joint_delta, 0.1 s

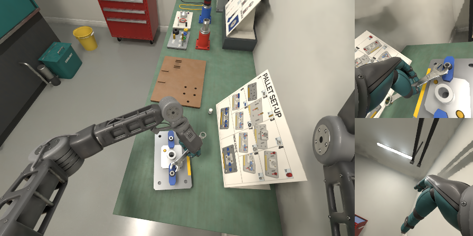R joints 86 12 -16 97 16 -72 24, 604 -151 1692, 90 23 -37, 38 -1 92, 96, tips 15 -12 123, 21 106 124, 4 106 125, -13 107 122. L joints 58 24 -72 91 95 -78 -67, 424 -18 983, -1 -1 -100, 58 81 -2, 12, tips 16 -32 124, 24 -59 126, 7 -60 125, -10 -43 56. Torso joints 450. Base. Head 6 60. Camera 226 7 1597, 49 5 -87, 11 -99 0

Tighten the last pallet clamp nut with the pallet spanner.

Ri500500500r500500500 L495497503485509498487488t504475490i497513495m499510495r500500500 B500500500
